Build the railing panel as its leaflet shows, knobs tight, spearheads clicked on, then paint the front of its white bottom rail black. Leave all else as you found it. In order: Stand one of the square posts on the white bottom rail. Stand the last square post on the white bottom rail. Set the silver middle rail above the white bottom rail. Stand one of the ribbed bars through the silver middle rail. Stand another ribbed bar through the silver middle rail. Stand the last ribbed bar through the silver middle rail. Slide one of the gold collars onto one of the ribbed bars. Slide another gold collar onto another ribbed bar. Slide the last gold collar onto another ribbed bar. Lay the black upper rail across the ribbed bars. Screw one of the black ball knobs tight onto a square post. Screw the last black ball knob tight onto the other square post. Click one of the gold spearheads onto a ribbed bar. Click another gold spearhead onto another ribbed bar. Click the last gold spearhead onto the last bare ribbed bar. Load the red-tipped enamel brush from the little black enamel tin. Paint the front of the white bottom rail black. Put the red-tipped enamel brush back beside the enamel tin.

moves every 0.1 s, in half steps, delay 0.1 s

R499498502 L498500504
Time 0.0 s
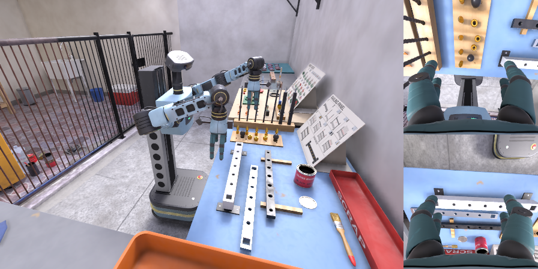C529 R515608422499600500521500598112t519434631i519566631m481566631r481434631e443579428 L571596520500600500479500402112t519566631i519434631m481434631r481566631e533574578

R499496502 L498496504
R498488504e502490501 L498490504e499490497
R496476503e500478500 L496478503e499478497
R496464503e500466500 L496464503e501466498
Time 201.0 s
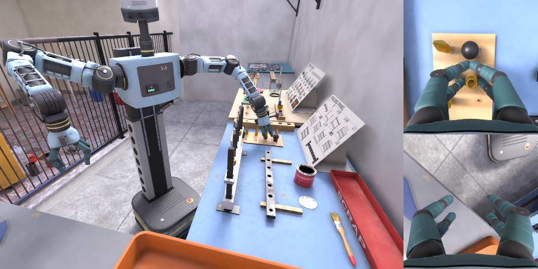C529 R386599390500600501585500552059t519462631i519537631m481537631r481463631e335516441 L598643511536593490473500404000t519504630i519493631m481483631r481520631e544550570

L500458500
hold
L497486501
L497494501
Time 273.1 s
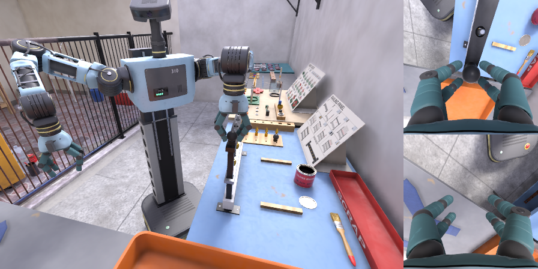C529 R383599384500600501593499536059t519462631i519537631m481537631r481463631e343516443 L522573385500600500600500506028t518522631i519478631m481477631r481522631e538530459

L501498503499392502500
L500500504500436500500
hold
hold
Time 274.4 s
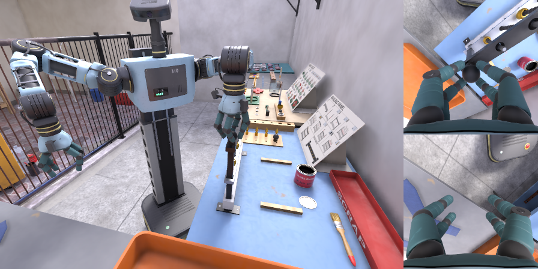C529 R383599384500600501593499536059t519462631i519537631m481537631r481463631e343516443 L522573385500600500580500560017t518516631i519483631m481485631r481516631e538529459

Lt500491497i500514495m500515494r500485494
Lt500482491i500527485m500530484r500472484
L501500503499508502500t500479488i500531481m500534479r500468480
L500500504499546502500t500483491i500526485m500525485r500475485
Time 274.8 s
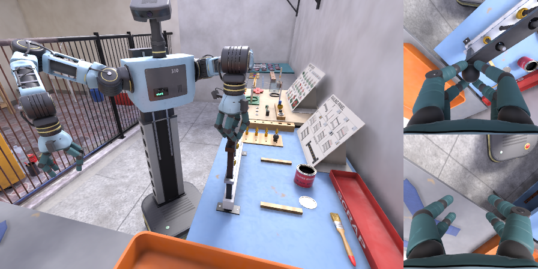C529 R383599384500600501593499536059t519462631i519537631m481537631r481463631e343516443 L522573385500600500580500560008t519512630i519488630m481493628r481508629e538529459

L500502504500590500500t499485493i500523487m500521488r500479488
L500502504500628500500t499489495i500521489m500519489r500480489
L501502503500646500500t499490496i500519490m500518490r500481490
L501502503500654500500t499492497i500518491m500515492r500483491
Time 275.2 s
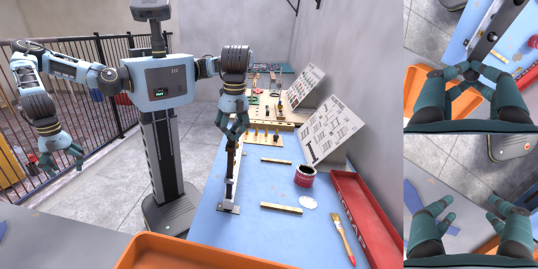C529 R383599384500600501593499536059t519462631i519537631m481537631r481463631e343516443 L522573385500600500598500519000t520507627i519491628m481495628r481507628e538530459

L501502503500656500500t499493498i500515493m500513494r500485493
L500504504498656499500t499495499i500512495m500511495r500488495
L502504505498658499500t499497499i500510496m500508496r500490496
L503504504498658499500t498499500i500507498m500505498r500494498
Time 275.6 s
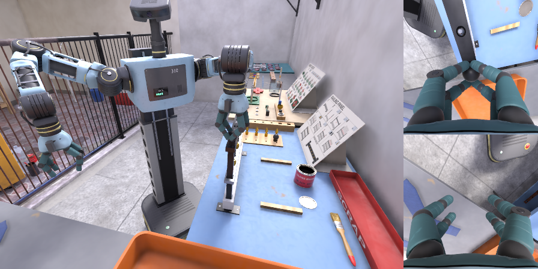C529 R383599384500600501593499536059t519462631i519537631m481537631r481463631e343516443 L522573385500600500580500441000t520507628i519491629m481495628r481507629e538530459

L503504504500658500500t498501501i500504499m500502500r500496499
L501504503500656500500t499502501i500502500m500499500r500498500
L501506503500656500500t499503501i500501500m500498500r500499500
L501506503500656500500i500499500m500498500r500501500
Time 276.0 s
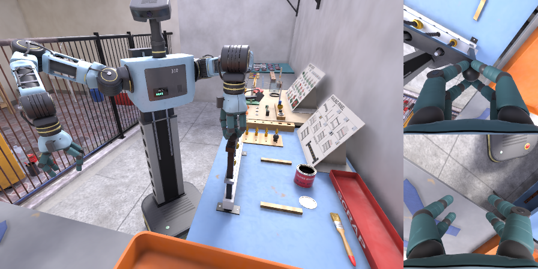C529 R383599384500600501593499536059t519462631i519537631m481537631r481463631e343516443 L522573385500600500510500400002t520508629i519490630m481494629r481508629e538531459

L501506503500658500500t499503501m500497501r500502500
L501506503500658500500t499504502i500498501r500502501
L501506503500658500500m500497502r500502501
L501506503500658500500i500499501r500501501
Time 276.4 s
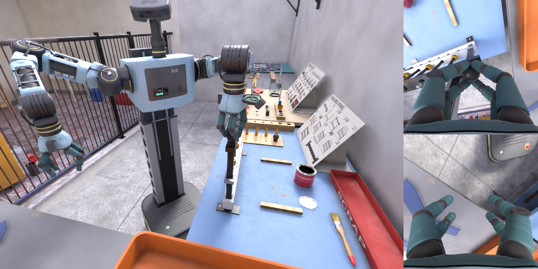C529 R383599384500600501593499536059t519462631i519537631m481537631r481463631e343516443 L522573385500600500433500426003t520509629i519489630m481493629r481509629e538531459

L502506501500658500500
L502506501500658500500r500502501
L500506500500656500500i500499500m500497501
L499506502500656500500
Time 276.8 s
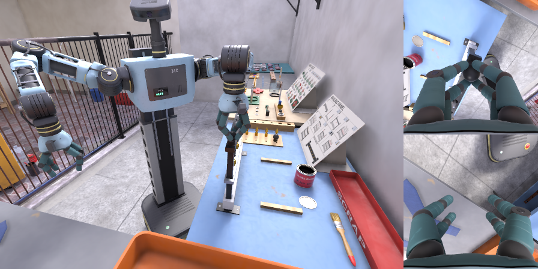C529 R383599384500600501593499536059t519462631i519537631m481537631r481463631e343516443 L522573385500600500401500490004t520509629i519488630m481493629r481509630e538532459

L499506502500656500500i500498500m500496501
L501506503500658500500r500502501
L501506503500658500500t499504501i500499501m500496502r500502501
L501506503500658500500
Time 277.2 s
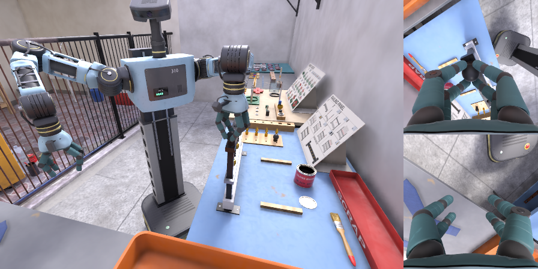C529 R383599384500600501593499536059t519462631i519537631m481537631r481463631e343516443 L522573385500600500433500574009t520511630i519486630m481493629r481511630e538532459

L501504503500650500500t499499500i500504499m500499501r500498499
L501504503502612501500t499496499i500509497m500503499r500493497
Lt499495498i500511496m500504498r500491496
L499504502500530500500t499497499i500509497m500502500r500494498
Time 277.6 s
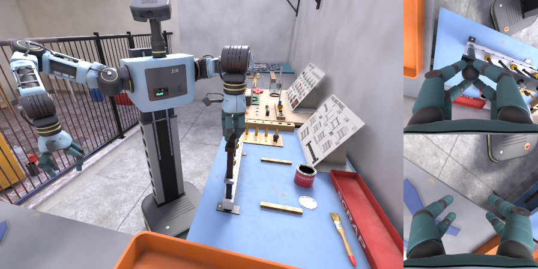C529 R383599384500600501593499536059t519462631i519537631m481537631r481463631e343516443 L522573385500600500499500600009t520511630i519485631m481495628r481510630e538533459

Lt499499500i500507498m500499501r500497499
Li500505498m500497501
Lt498500500i500504499m500496502r500498500
L501504503t499500500r500499500
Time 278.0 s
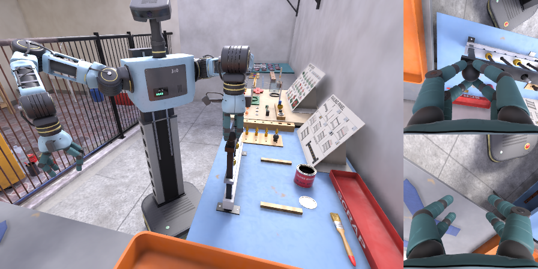C529 R383599384500600501593499536059t519462631i519537631m481537631r481463631e343516443 L522573385500600500506500600009t520511630i519485631m481495628r481511630e538533459

Lt499503500i500501499m500493502r500502500
Lt499508501i500496500m500487503r500507501
Lt499510501i500493500m500483503r500511501
Lt499509501i500493500m500484502r500510501
Lm500488501
Li500498500m500496500
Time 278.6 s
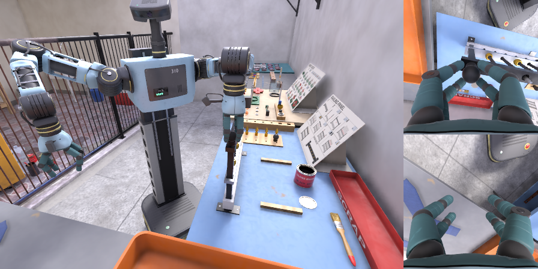C529 R383600384500600501593499536059t519462631i519537631m481537631r481463631e343516443 L522574385500600500507500600024t519520631i519480631m481481631r481519631e538533459

hold
L500498504500492500500m500501500
L501498503500452500500m500501500
L501498503500404500500
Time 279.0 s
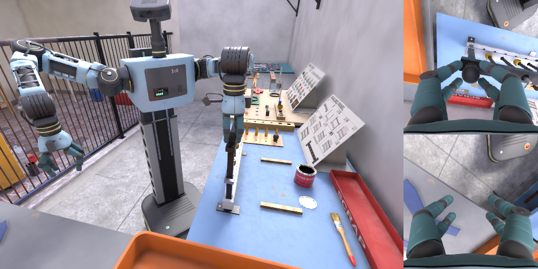C529 R383599384500600501593499536059t519462631i519537631m481537631r481463631e343516443 L522574385500600500507500600028t519523631i519478631m481477631r481522631e539533459

L500500504500366500500t500499500
L500500504500348500500
L500500504500342500500
L501498503500338500500
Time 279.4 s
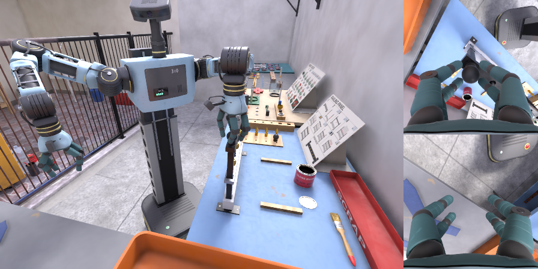C529 R383599384500600501593499536059t519462631i519537631m481537631r481463631e343516443 L522574385500600500450500587028t519522631i519478631m481478631r481522631e538533459

L501498503500338500500
L500498504500344500500
L500500504500386500500
L500500504500432500500
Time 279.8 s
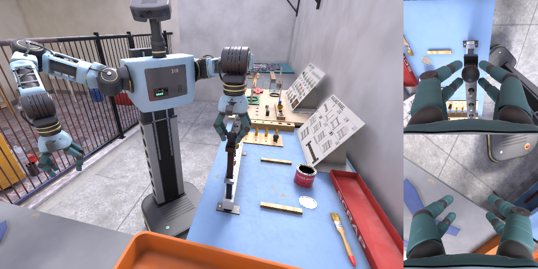C529 R383599384500600501593499536059t519462631i519537631m481537631r481463631e343516443 L522574385500600500404500529027t519522631i519478631m481478631r481522631e538532459

hold
hold
hold
hold
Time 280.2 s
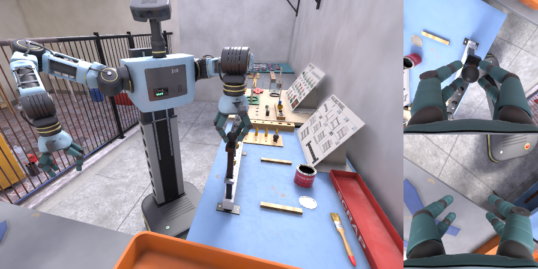C529 R383599384500600501593499536059t519462631i519537631m481537631r481463631e343516443 L522574385500600501401500489027t519522631i519478631m481478631r481522631e538532459

Lt500495500i500504500m500505500r500494500
hold
Lt500495500i500504500m500505500r500494500
Lt500495500i500504500m500505500r500494500
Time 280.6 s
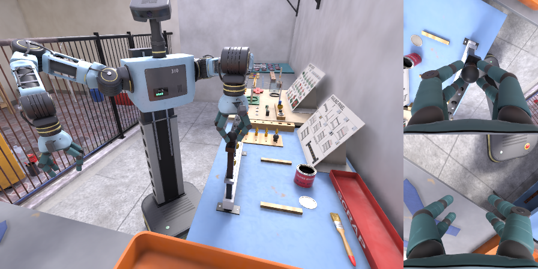C529 R383599384500600501593499536059t519462631i519537631m481537631r481463631e343516443 L522574385500600501401500489020t519517631i519481631m481481631r481518631e538532459

Li500504500m500505500
Li500504500
Lt500495498i500507498m500508497r500492497
Lt500487494i500519492m500520491r500479490
L501498503498508499500t500482491i500525487m500526486r500473485
